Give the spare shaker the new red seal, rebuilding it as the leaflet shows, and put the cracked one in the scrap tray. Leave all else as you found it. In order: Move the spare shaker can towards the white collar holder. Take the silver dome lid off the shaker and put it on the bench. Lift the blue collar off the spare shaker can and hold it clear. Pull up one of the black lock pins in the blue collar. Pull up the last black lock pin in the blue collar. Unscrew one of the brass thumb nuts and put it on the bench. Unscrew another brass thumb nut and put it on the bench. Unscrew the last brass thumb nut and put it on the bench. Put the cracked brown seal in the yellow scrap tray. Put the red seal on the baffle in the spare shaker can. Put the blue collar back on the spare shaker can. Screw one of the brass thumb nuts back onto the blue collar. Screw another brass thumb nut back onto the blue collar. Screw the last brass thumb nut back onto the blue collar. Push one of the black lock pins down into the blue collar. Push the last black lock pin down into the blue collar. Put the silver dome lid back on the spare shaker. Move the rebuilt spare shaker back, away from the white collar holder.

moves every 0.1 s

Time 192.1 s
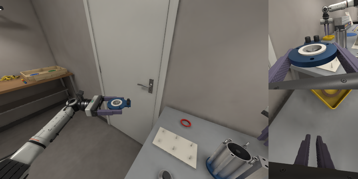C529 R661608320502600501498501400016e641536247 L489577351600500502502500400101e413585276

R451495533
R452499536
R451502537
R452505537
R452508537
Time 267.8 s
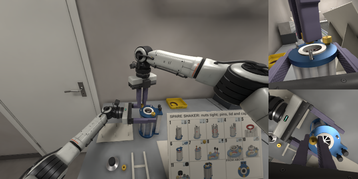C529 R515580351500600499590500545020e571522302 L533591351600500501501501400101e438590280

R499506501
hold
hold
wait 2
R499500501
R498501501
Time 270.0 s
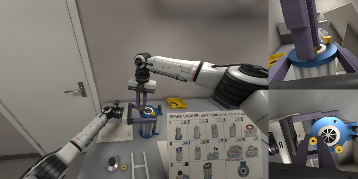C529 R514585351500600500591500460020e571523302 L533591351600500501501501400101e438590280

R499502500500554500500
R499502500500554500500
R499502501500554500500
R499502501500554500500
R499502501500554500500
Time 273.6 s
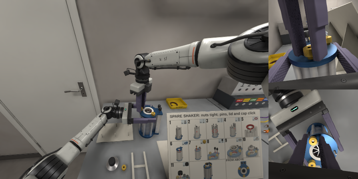C529 R514586351500600500554500584029e563505296 L533591351600500501501501400101e438590280

R501500500500449500500
R500500500500447500500
R500501500500446500500
R500500501500446500500
R500500501500446500500e503505502
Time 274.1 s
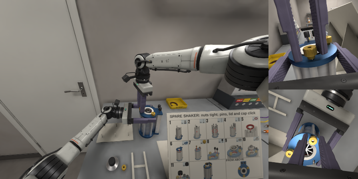C529 R514586351500600500457500590029e567510298 L533591351600500501501501400101e438590280

R500500500500446500500
R500501500500446500500
R500501500500446500500
R500500500500446500500
R500500500500446500500
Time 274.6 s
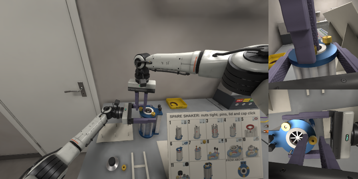C529 R514586351500600500400500508029e568513299 L533591351600500501501501400101e438590280

R500500501500446500500
R500500501500446501500
R500500500500446501500e503503501
R500500500500446500500
R500500500500446500500
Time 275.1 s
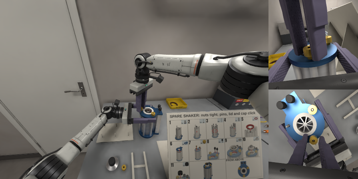C529 R514586351500600500443500418029e570516300 L533591351600500501501501400101e438590280

R500501500500446500500
R500501500500446500500
R500500500500446500500
R500500500500446500500
R500500500500446500500
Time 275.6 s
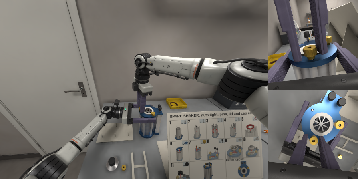C529 R514586351500600500542500409029e571520301 L533591351600500501501501400101e438590280

R500501500500446500500e500502501
R500501500500446500500
R500500500500446500500
R500500501500446500500
R500500501500446500500
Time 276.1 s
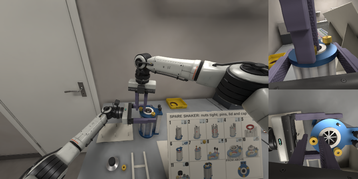C529 R514586351499600500600501491029e572522302 L533591351600500501501501400101e438590280

R500500500500447499500
R500500500500463499500
R500500500500485500500
hold
R500500500500500500500
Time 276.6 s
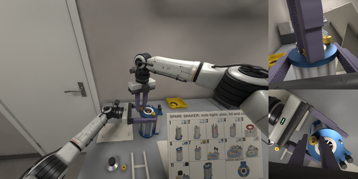C529 R514586351500600500590500544029e571524302 L533591351600500501501501400101e438590280

R500500500500500500484
hold
hold
R500499500
R500499500500501500500
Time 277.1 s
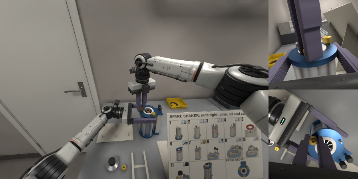C529 R514586351500600500590500544020e572523302 L533591351600500501501501400101e438590280

R500499500500517500500
R500499500500539500500
R500499500500551500490e499493498
R500499500500553500500
R500499500500554500500
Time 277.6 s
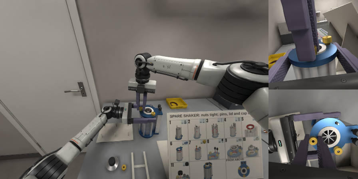C529 R515586351500600500594500466020e571521302 L533591351600500501501501400101e438590280

R499499500500554500500
R499499500500554500500
R499499500500554500500
R499499500500554500500
R499499500500554500500e498492498
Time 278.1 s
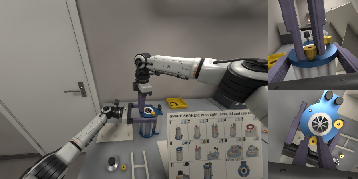C529 R515586351500600500518500402020e571519301 L533591351600500501501501400101e438590280

R499499500500554500500
R499499501500554500500
R499499501500554500500
R499500501500554500500
R499500501500554500500
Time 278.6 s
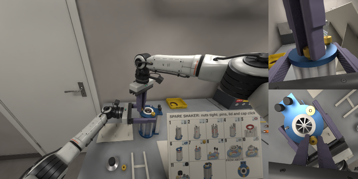C529 R515586351500600500424500435020e570516301 L533591351600500501501501400101e438590280

R499500501500554500500e496491497
R499500501500555500500
R499500501500555500500
R500500501500554500500
R500500501500554500500
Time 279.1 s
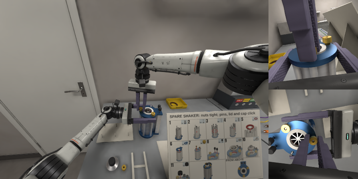C529 R514586351500600500406500534020e569513299 L533591351600500501501501400101e438590280

R500500501500554500500
R500500501500554500500
R500500501500554500500e494491496
R500500501500554500500
R500500501500554500500
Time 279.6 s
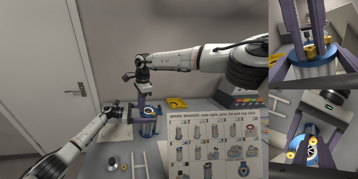C529 R514586351500600500482500598020e566508297 L533591351600500501501501400101e438590280

R500500501500554500500
R500500500500554500500
R500500500500554500515
R500500500500538500509
R500500500500515500500
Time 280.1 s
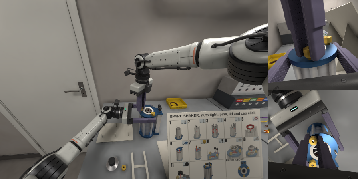C529 R514586351500600500562500578020e564505295 L533591351600500501501501400101e438590280

hold
hold
hold
hold
R501500500500483500500
R501500500500461500500
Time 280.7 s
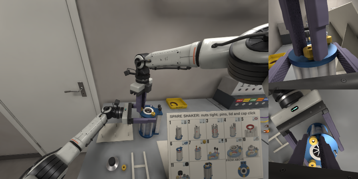C529 R514586351500600500554500584029e564505296 L533591351600500501501501400101e438590280

R500500500500449499500
R500500501500446499500e502506503
R500501501500446500500
R500500500500446500500
R500500500500446500500
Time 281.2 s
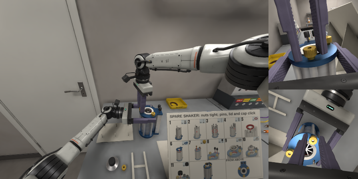C529 R514586351500600500457500590029e567509298 L533591351600500501501501400101e438590280

R500500500500446500500
R500501500500446500500
R500501500500446500500
R500500500500446500500
R500500500500446500500e502504502
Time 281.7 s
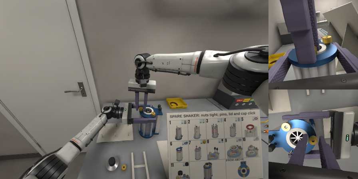C529 R514586351500600500400500508029e569513299 L533591351600500501501501400101e438590280

R500500500500446500500
R500500500500446500500
R501501501500446500500
R500500501500446500500
R500500500500446500500
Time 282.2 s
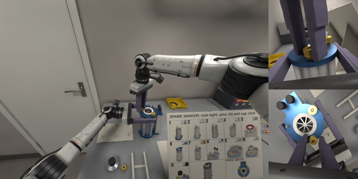C529 R514586351500600500443500418029e570517301 L533591351600500501501501400101e438590280

R500500500500446500500
R500501500500446500500
R500501500500446500500e500503501
R500500500500446500500
R499499500500446500500
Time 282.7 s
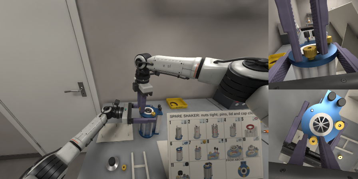C529 R514586351500600500543500409029e571519301 L533591351600500501501501400101e438590280

R500500501500446499500
R501501501500446499500
R500501500500446500500
R500500500500447500500
R500500500500463500500
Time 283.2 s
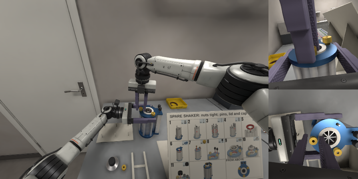C529 R514586351500600500600500491029e572522302 L533591351600500501501501400101e438590280

R500500500500485500500
hold
hold
R500500500500500500484
hold
hold
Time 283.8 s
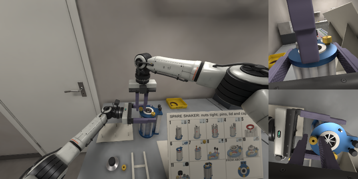C529 R514586351500600500600500504022e572523302 L533591351600500501501501400101e438590280

hold
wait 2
R500500501500501500500
R500500501500516500490
R500500501500537500500e498494499
R500500501500549500500
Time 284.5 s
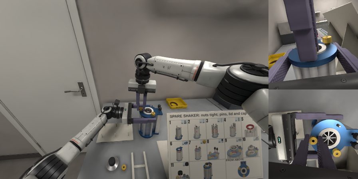C529 R514586351500600500597500477020e572522302 L533591351600500501501501400101e438590280

R500500500500551500500
R500500500500551500500
R500501501500552500500
R500501501500552500500
R500501501500552500500e498493498
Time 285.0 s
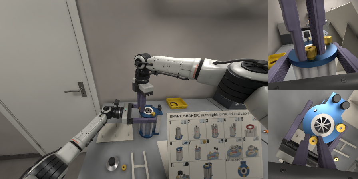C529 R514586351500600500533500406020e571520302 L533591351600500501501501400101e438590281

R500501501500551500500
R500501500500551500500
R500501501500552501500
R500501501500552501500
R500501501500552500500
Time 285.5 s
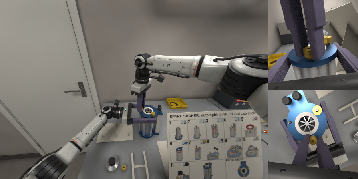C529 R514586351500600500439500421020e570517301 L533591351600500501501501400101e438590281

R500501501500551500500
R500501501500551500500e497492497
R500501501500552500500
R500501501500552500500
R500501501500552500500
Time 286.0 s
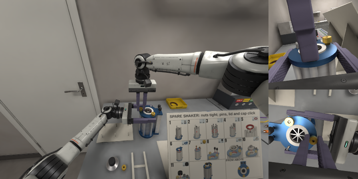C529 R514586351500600500400500508020e569513299 L533591351600500501501501400101e438590281

R500501501500551500500
R500501500500551500500
R500501500500552500500
R500501501500552500500e494491496
R500501501500551500500
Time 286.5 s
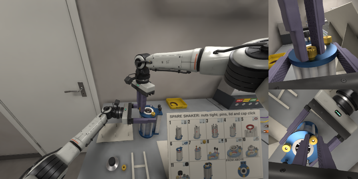C529 R514586351500600500453500588020e567509298 L533591351600500501501501400101e438590280

R500501501500551500500
R500501500500552500500
R500501500500552500500
R500501501500542500500
R500501501500530500500
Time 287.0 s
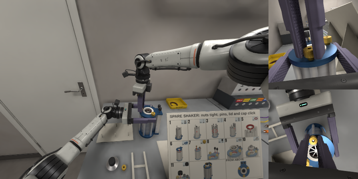C529 R514586351500600500543500590020e564506296 L533591351600500501501501400101e438590280

R500501500500524500500e493493496
R499502499500521500500e480483490
R500501501499519500515e472481486
R500501501499512500509
hold
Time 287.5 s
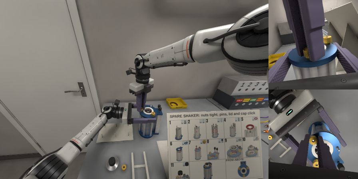C529 R515586351499600499573501568020e556499292 L534591351600500501501501400101e438590281

hold
hold
hold
R500499500501496500500
R500500499501477500500e511505505
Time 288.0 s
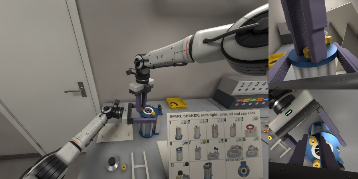C529 R514586351500600500572500570029e556499291 L533591351600500501501501400101e438590280

R500500499500457500500e522516512
R501501501500448500500e521518513
R500500501500446500500e516517510
R499500500500446500500
R500500501500446500500
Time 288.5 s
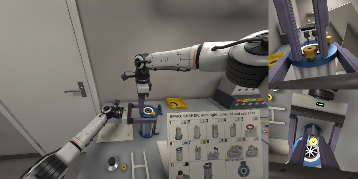C529 R514586351500600500485500599029e565508297 L533591351600500501501501400101e438590280

R501500501500446500500
R500501500500446500500
R500500500500446500500
R500500500500446500500
R500500500500446500500
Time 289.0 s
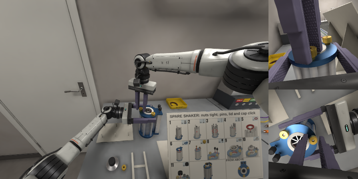C529 R515586351500600500407500536029e568512299 L533591351600500501501501400101e438590280

R499501500500446501500
R500501500500446501500
R501500500500446500500
R500500500500446500500e501503501
R500500500500446500500
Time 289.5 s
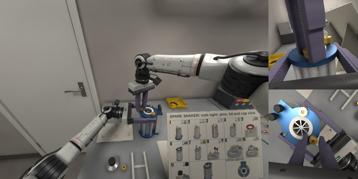C529 R514586351500600500422500438029e570516300 L533591351600500501501501400101e438590280

R500500500500446500500
R500501500500446500500
R500501501500446500500
R500500500500446500500
R500500500500447500500
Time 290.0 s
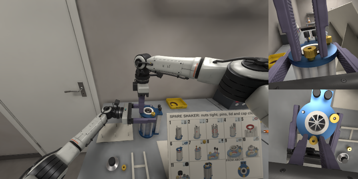C529 R514586351500600500515500401029e571519301 L533591351600500501501501400101e438590280

R500500500500446500500
R500500500500446500500e500502501
R500500500500446500500
R500500500500446500500
R500501500500446500500
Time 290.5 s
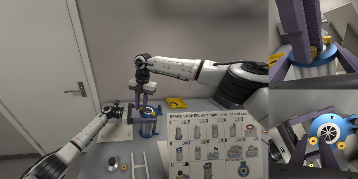C529 R514586351500600500593500463029e572522302 L533591351600500501501501400101e438590280

R500500501500446500500
R500500500500450499500
R500501500500469499500
R500501500500489500500
hold
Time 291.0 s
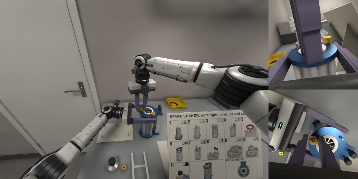C529 R514586351500600500595500531029e572524302 L533591351600500501501501400101e438590280

hold
R500499501500501500484
R500498501
hold
R500500500500504500500
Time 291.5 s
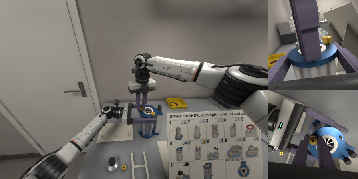C529 R514586351500600500596500530020e572523302 L533591351600500501501501400101e438590280

R500500500500523500500
R500500500500543500500e499495499
R500500500500552500500
R500500500500554500490
R500500500500555500500
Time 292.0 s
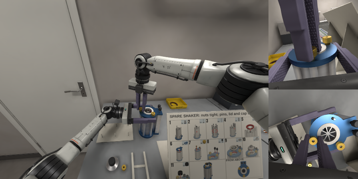C529 R515586351500600500585500447020e571521302 L533591351600500501501501400101e438590280

R500500500500554500500
R499500500500554500500e498493498
R499500500500554500500
R499500500500554500500
R499500500500554500500
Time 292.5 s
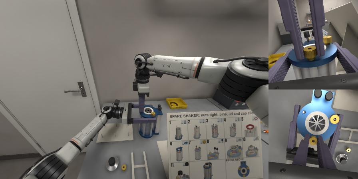C529 R515586351500600500496500400020e571519301 L533591351600500501501501400101e438590280

R499500501500554500500
R499500501500554500500e497493498
R499500501500554500500
R499500501500554500500
R499500501500554500500
